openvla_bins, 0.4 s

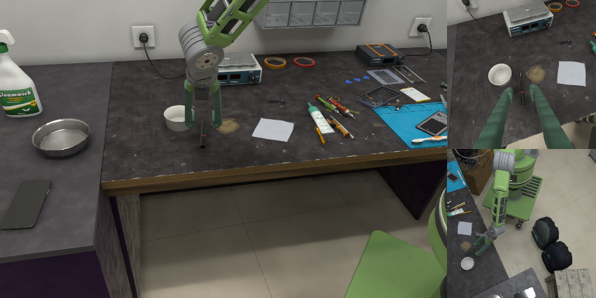R -56 -83 982, -4 37 93, 100 1 4, 50. Camera 632, 4 -78 -62

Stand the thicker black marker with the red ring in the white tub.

125 140 158 128 128 131 69
